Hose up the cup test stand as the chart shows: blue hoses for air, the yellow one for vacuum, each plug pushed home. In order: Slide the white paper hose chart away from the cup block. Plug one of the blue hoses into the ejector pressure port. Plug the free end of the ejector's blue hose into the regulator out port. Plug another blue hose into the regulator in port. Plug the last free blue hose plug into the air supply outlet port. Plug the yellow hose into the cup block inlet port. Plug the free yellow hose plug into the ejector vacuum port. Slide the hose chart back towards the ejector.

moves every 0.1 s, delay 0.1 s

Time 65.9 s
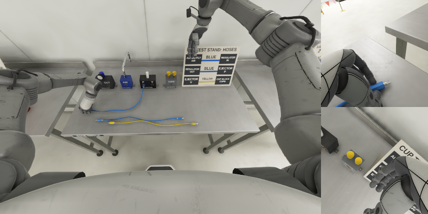C555 R546588400503586449494552585043t514521634i525580635m507580635r489581631e591542332 L364668360466592520533491594002t518462622i519435622m507453580r489457571e379566311

Lt503476488i504521488m500500496r500500497
L501500499t504467481i506529480r500500497
L504488498t504468482m500500497r500500497
L507475497500501500500t503469483m500500497r500500497
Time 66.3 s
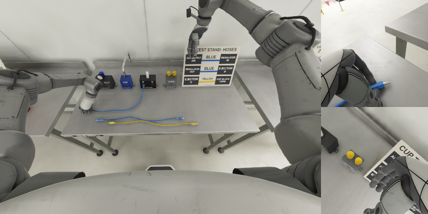C556 R546588400503586448494552585043t514521634i525580635m507580635r489581631e592542332 L365669359466592520533491594000t518460621i519437621m507453577r489457569e379566311

L510469498501503500500t503472486i506526484m500500497r500500497
L512472500501507500500t503469484i506529481m500500497r500500497
L515481506501514499500t503469484m500500497r500499497
L517490513502520498500t503469483m500500497r500499497
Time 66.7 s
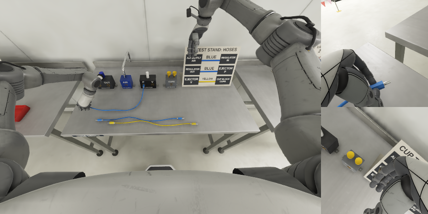C556 R546588400503586448494552585043t514521634i525580635m507580635r489581631e592542331 L369658359468592523538490592000t518459621i519436622m507453573r489457565e375557310

L518494517502524498500t503471485i506527483m500500497r500499497
L518495517502527498500t502474487i505525485m500500497r500499498e503489503
Re496499501 L519495517502528497500t502474487m500499498r500499499e503489503
L519495517502527497500t503471485i506528482r500498499
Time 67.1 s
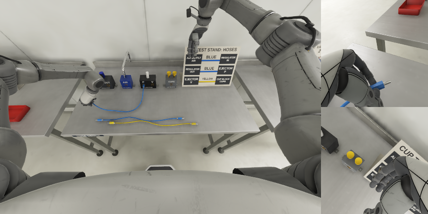C556 R546588400503586448494552585043t514521634i525580635m507580635r489581631e592542331 L377655367481592535568486572000t518459621i519436622m507453569r489455561e376552310

L519494518502527497500t503469483i506529480m500499499
L519494519502527496500t503469483
L518495519501527496500t503469484
L518496520501527496500t503469484
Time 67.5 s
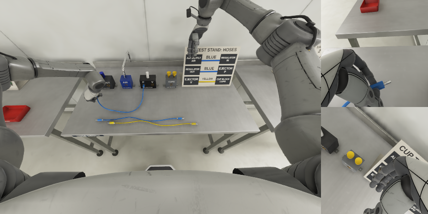C556 R546588400503586448494552585043t514521634i525580635m507580635r489581631e592542331 L386653376502591541590481538000t518459621i519436622m507451568r489453560e375547310

L515502524501523497500t503470484
L511509529501517498500t503470483
L506514528500509498500t503470483
L502515523501503499500t503470484
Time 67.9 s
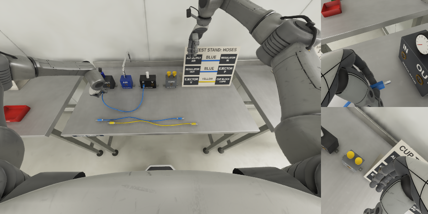C556 R546588400503586449494552586043t514521634i525580635m507580635r489581631e592542332 L393655387520591537597477505000t518459621i519436622m507451567r489453560e376549311

L501509513t503470484
L501502503501500500500t503470484
Lt502471485i505528482
Lt501476489i504523486m500500499r499500499
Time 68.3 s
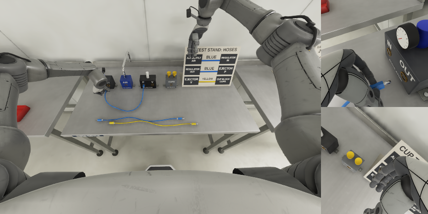C556 R546588400503586448494552585043t514521634i525580635m507580635r489581631e592542331 L393659393522590537597476502000t518459621i519436622m507451567r489453560e380554313

L500499500t501482492i503519490m500499498r499499498
L501499507500499500500t500487495i502514493
L502499513500498500500t500487495m499500500r501500500
L502499514t500486495i502514494m500501501r500500501
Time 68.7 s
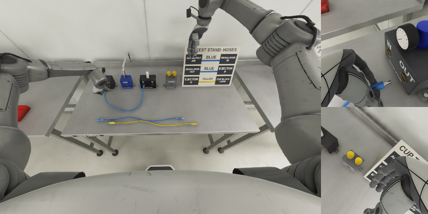C556 R546588400503586449494552585043t514521634i525580635m507580635r489581631e592542331 L393659395522590537597476503000t518460621i520436622m507450566r488453559e381554314

L501499511t501482493i503517492
L501498506t501482492i503517491
Lt500486494i498513493
Lt501486494m500500501
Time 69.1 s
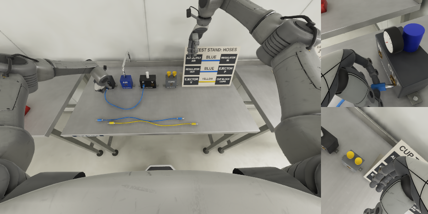C556 R546588400503586448494552585043t514521634i525580635m507580635r489581631e592542331 L394659400521590537597476504000t518460622i529439622m507451567r488453559e384557316

L500499498t501486494
Lt501485494
Lt501485494
Lt501485494
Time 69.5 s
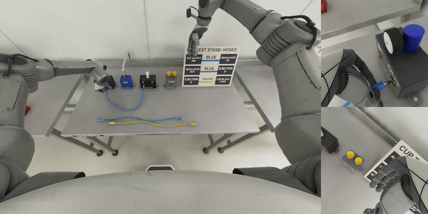C556 R546588400503586448494552585043t514521634i525580635m507580635r489581631e592542331 L394659400521590537597476504000t518460622i519436622m507451567r488453560e384557316

Lt501485494
Lt501485494r500501501
Lt501485494
L500498500499502500500t501485494
L500498502t501485494
L500499502t501485494
L500499502500501500500t501485494
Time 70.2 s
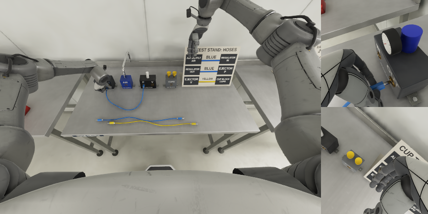C556 R546588400503586448494552585043t514521634i525580635m507580635r489581631e592542331 L393659401522591536597476502000t518460622i519436622m507451567r488454560e384557316

L500498502t501486494
L501498502500500500500t501486494
Lt501485494
Lt501485494i503514493
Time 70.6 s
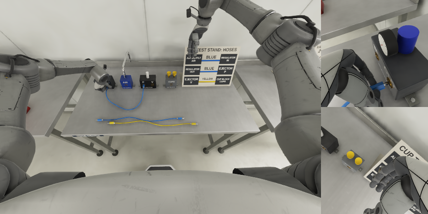C556 R546588400503586448494552585043t514521634i525580635m507580635r489581631e592542331 L393659402522591535597476502000t518460622i519436622m507451567r488454560e385558317

Lt501482493i503516491
Lt501485494i503514493
L501499500t502479491i504519489
L501499502t502476489i505522487
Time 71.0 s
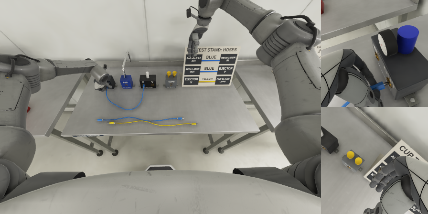C556 R546588400503586448494552585043t514521634i525580635m507580635r489581631e592542331 L393659402522591536597476502000t518460622i519436622m507451567r488454560e385558317

L501499504t503473486i505525484
L500498506t503470484i506527481
L500498508t504468483i507528480
L500499508t503469484
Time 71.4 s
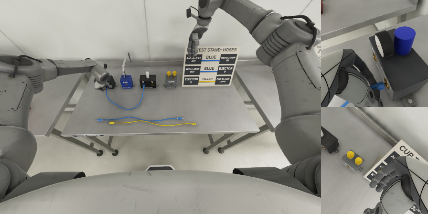C555 R546588400503586449494552585043t514521634i525580635m507580635r489581631e592542332 L393659404522591535597476502000t518460621i519437622m507451567r488454560e386559318

L501498509t503469484
L501499510t503469484
L500499510t504468483i506527482
L500499507t504468483
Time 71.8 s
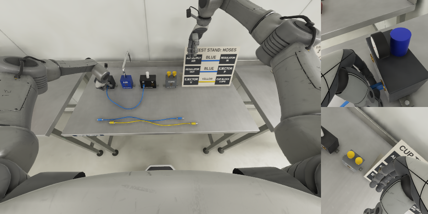C555 R546588401503586449494551586043t514521634i525580635m507580635r489581631e592542333 L393660407522591535597476502000t518460621i519437621m507451567r488454560e388560320

Lt504468483
Lt504468483
Lt504468483
L500498506t504468483
L500498503t504468483
L500498501t504468483
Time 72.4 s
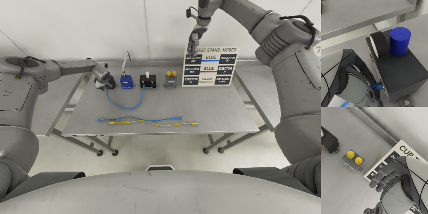C555 R546588401503586449494551586043t514521634i525580635m507580635r489581631e591542333 L393660407522591536597476502000t518460621i519437621m507451567r488454560e388561320

L501498499t504468483
L501498497t504468483
Lt504468483
Lt504469483
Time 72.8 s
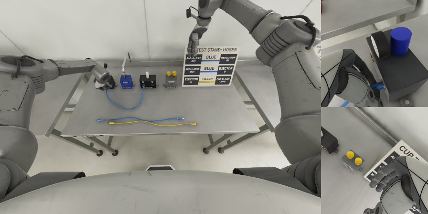C556 R546588400503586448494552585043t514521634i525580635m507580635r489581631e592542331 L393660405522591536597476502000t518460621i519437621m507451567r488454560e387559318

Lt504470484i506526483
Lt504468483i506528481
Lt504469483i506527482
Lt503473487i505523486m500500499r500499499
L500498497t502478491i504519490
Lt502478490
Lt502479491i504518491
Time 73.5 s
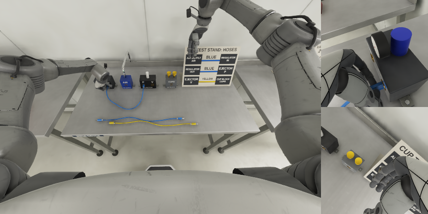C556 R546588400503586448494552585043t514521634i525580635m507580635r489581631e592542331 L393659405522591536597476502000t518460622i519437622m507451567r488453560e387559318

Lt503476488i505521487m500500501
Lt503473486i505524485
Lt503473486
Lt501487495i502512494
Lt500501500i499500500m500500499
hold
Lt500501500i500499500
hold
Lt500501500i500499500
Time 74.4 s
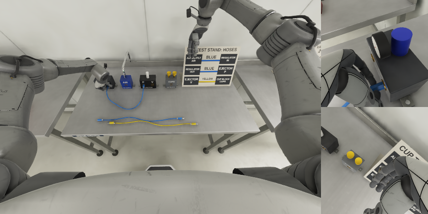C556 R546588400503586448494552585043t514521634i525580635m507580635r489581631e592542331 L393659405522591536597476502003t518462622i519435623m507451567r488453560e386559318

Lt499506500i499495500m500501502r500501502
Lt499510500i499491500m500502507r500502505
Lt499508500i499494501m500501509r500501505
Lt500503500i500498501m500500509r501501506
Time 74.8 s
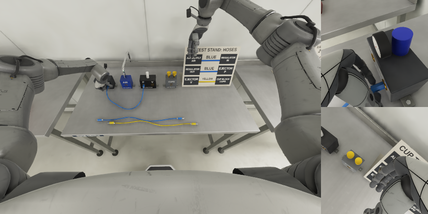C556 R546588400503586448494552585043t514521634i525580635m507580635r489581631e592542331 L393659405522591536597476502011t517468622i518429623m507453570r488454562e386559318

Lm500500506r501501505
L501498498r500501505
L499492495m500500502r500502504
L497483491r500501502
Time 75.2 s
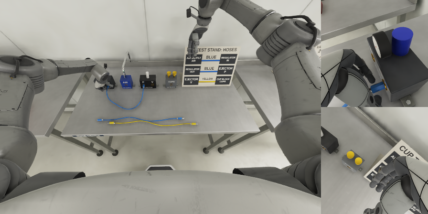C556 R546588400503586448494552585043t514521634i525580635m507580635r489581631e592542331 L393659405522591536597476502015t516471622i518427624m507453579r489455569e386559318

L496476487
L498474485
L500467481500499500500e488475492
L502460474500496500500e486469488
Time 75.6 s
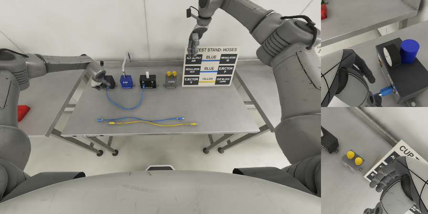C556 R546588400503586448494552585043t514521634i525580635m507580635r489581631e592542331 L392651400522591536597476502015t516471622i518427624m507453580r489456571e380551314

L505467467499489501500e491475491
L509484461499480502500e500487499
L511497461499474502500
L512503463499472503500
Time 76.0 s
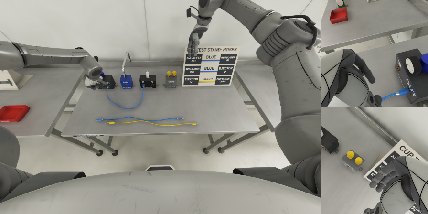C556 R546588400503586448494552585043t514521634i525580635m507580635r489581631e592541332 L393638387514591540596477518015t516471622i518427624m507453580r489456571e375539310

L512505464498472503500
L511506463498472503500
L511508463498472503500
L511509464498473502500
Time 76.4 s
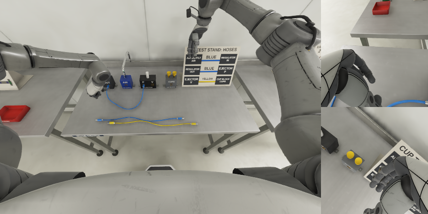C556 R546588400503586448494552585043t514521634i525580635m507580635r489581631e592542331 L397640371493591541581481556015t516471622i518427624m507453580r489456571e378540312

L511510464498473502500
L511511464497472502500
L510512465497472502500
L510514465497472502500e505518504
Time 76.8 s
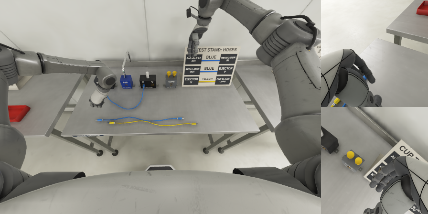C556 R546588400503586448494552585043t514521634i525580635m507580635r489581631e592542331 L400644355475591532552485584015t516471622i518427624m507453580r489456571e380546314

L510514466497473501500
L509514467497474500500
L507511471497477500500
L506509477498482500500
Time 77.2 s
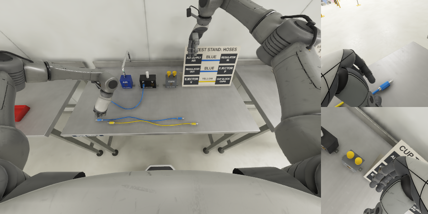C556 R546588400503586448494552585043t514521634i525580635m507580635r489581631e592541331 L404650340463591516515489598015t516471622i518427624m507453580r489456571e379553313

L504506486499489500500
L502502494499496500500
hold
hold
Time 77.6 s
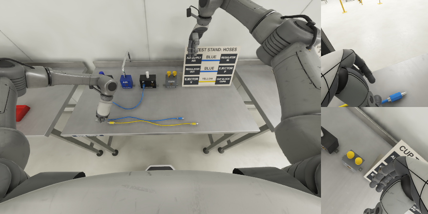C556 R546588400503586448494552585043t514521634i525580635m507580635r489581631e592541331 L405653334460591507497491600015t516471622i518427624m507453580r489456571e378556312

hold
hold
L500499499
L500500500
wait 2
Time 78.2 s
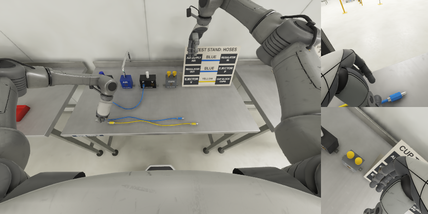C556 R546588400503586448494552585043t514521634i525580635m507580635r489581631e592541331 L405653334460592507497491600015t516471622i518427624m507453580r489456571e378556312

L493507500
L485517502
L482522502
L482523502
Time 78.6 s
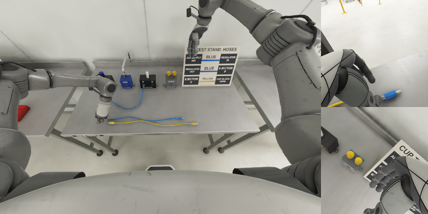C556 R546588400503586449494552585043t514521634i525580635m507580635r489581631e592541331 L401658335460592507497491600015t516471622i518427624m507453580r489456571e377558311

L487519502501500499500
L493515500
L497512500
L499510499
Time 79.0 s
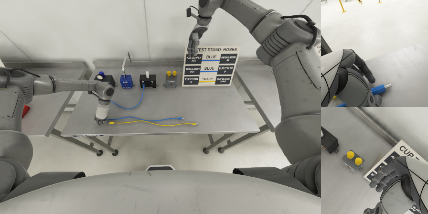C556 R546588400503586449494552585043t514521634i525580635m507580635r489581631e592541331 L396667336461592507497491600015t516471622i518427624m507453580r489456571e377564310

L501506499
Li499499501
hold
L500502500i498497502
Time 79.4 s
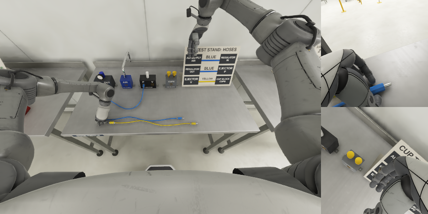C555 R546588401503586449494552586043t514521634i525580635m507580635r489581631e592541332 L395668336461592507497491600013t516471622i519429622m507453580r489456571e378566311

Lt500499500i499498502
Lt501495500i500502502
hold
Lt501495500i500502502
Lt501495500i500502502
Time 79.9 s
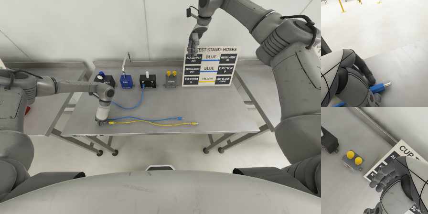C555 R546588401503586449494552585043t514521634i525580635m507580635r489581631e591541332 L396668336461592507497491600009t517467622i519432622m507453580r489456571e378566311

Li500502502
Lt501496500i500502502
Lt500499500i499500501
Lt501488496i501509496m500500499r500500499
